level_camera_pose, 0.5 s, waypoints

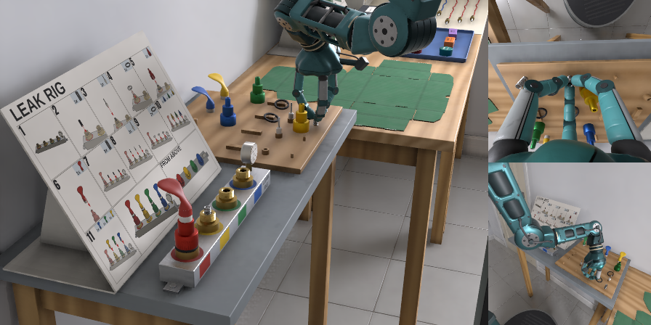R 152 575 1448, 0 100 0, -78 0 -62, 6, tips 0 -11 152, 11 6 152, -9 5 152. Base. Camera 605, 0 43 90, 100 0 0
R538644612500600500422500438006t500500500i500500500m500500500 B500500500

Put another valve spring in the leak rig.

R538631612500600500422500437000t500506497i492495495m508495495
